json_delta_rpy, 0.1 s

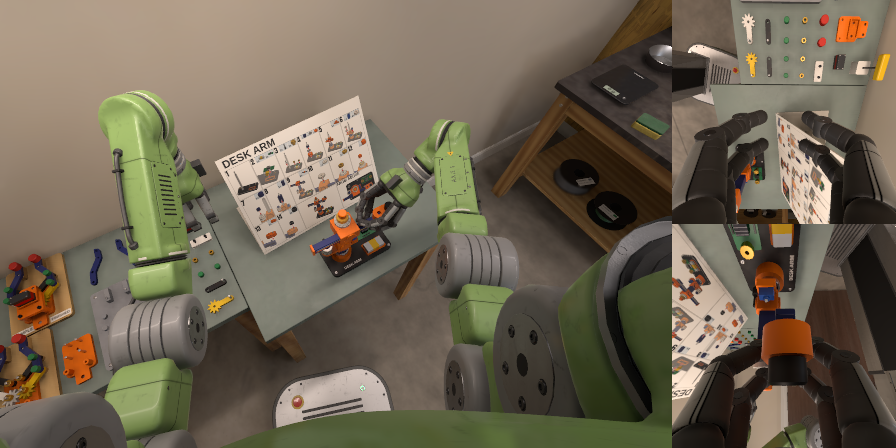R 465 -157 198, -24 70 -67, -94 -33 -1, 10, tips 19 -12 146, 18 14 146, -18 4 145, -18 -6 146. L 515 201 274, 1 0 -100, 95 32 0, 37, tips 19 27 146, 18 -26 146, -18 -26 146, -18 26 146. Base. Camera 100 -13 869, 48 -9 -87, -19 -98 0

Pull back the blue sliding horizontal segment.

{"right": {"grip": 0.09, "index": {"index_x": 0.0, "index_y": 1.2, "index_z": -0.8}}, "left": {"position": {"x": -0.3, "y": -0.1, "z": 0.2}}}
